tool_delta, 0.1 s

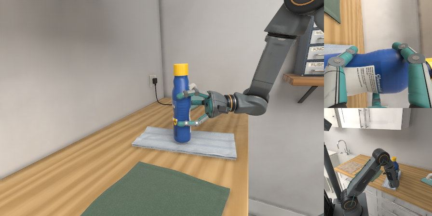R 56 156 539, -100 0 -1, -1 -83 56, 115, tips 0 -61 151, 53 13 149, -74 33 146. Camera 304, -2 28 96, 100 6 0

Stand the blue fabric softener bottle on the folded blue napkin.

R500498500500500501485t500511501i474503499m541485506
